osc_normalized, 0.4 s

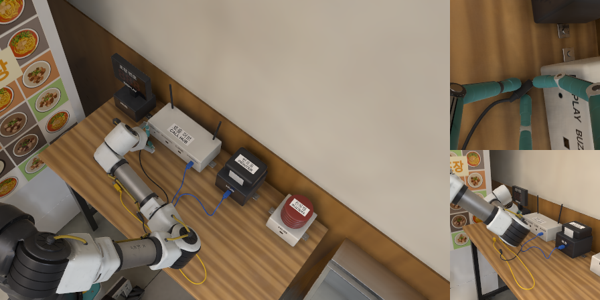R 600 -30 16, 51 14 -85, 64 -72 27, 18, tips 0 -13 200, 16 9 200, -13 8 201. Base. Camera -18 -569 1335, 48 18 -86, 49 -86 10

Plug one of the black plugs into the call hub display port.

[-0.016, -0.006, 0.008, 0.102, -0.396, -0.002, 0.84, 0.000, 0.030, 0.002, -0.001, -0.008, -0.001, 0.019, -0.010, 0.000, 0.000, 0.000, 0.000]
